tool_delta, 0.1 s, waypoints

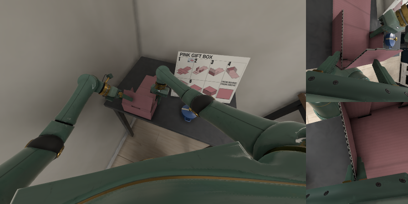R 30 584 397, -13 94 -32, -94 -1 35, 2. L -161 500 365, 65 75 10, 70 -55 -46, 85. Base. Camera 1461, 0 82 57, 100 0 0

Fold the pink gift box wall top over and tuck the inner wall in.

R500499504501500499499 L504498505502499499499 B500500500
